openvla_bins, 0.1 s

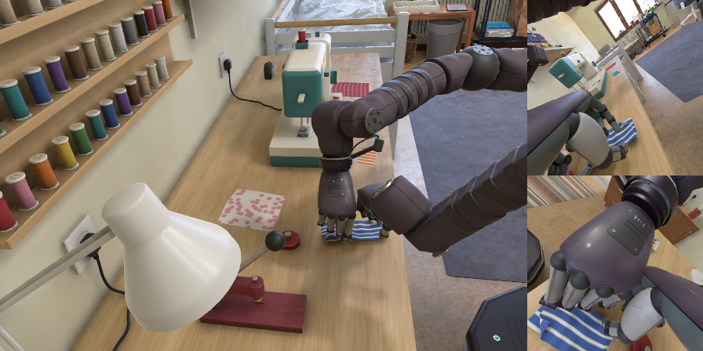R 176 117 930, 9 67 74, -2 74 -67, 8, tips 15 24 140, 15 60 141, 6 35 79, -9 32 70, -23 32 62. L 260 113 924, 9 67 74, -2 74 -67, 8, tips 15 -25 140, 15 -60 140, 7 -35 79, -9 -33 70, -22 -32 62. Camera 674, -8 -83 -55

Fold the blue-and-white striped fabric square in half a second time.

127 122 129 127 129 128 70 128 122 128 128 134 128 128 128 128 128 128 128 128 128 128 129 128 111 127 127 127 18 128 128 128 128 128 128 128 128 128 128 128 128 128 128 128
